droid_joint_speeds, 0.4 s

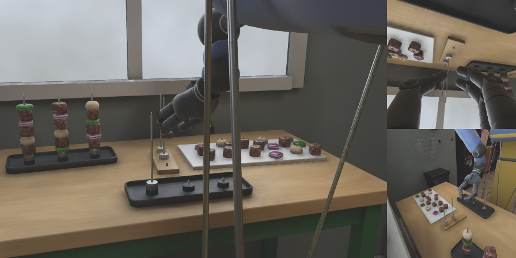R joints 91 10 -144 112 -33 -68 84, 733 -26 136, 78 8 -62, -10 99 0, 19, tips 0 -21 175, 15 21 177, -15 21 177. Torso joints 944. Camera -246 346 414, 89 -38 -26, -39 -92 2

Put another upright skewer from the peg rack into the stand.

[-0.17, 0.30, -0.05, -0.01, 1.41, -0.13, -1.56, 0.85, 0.000, -0.007, 0.003, 0.000, 0.005, 0.003, 0.000, 0.004, 0.003, 0.010]
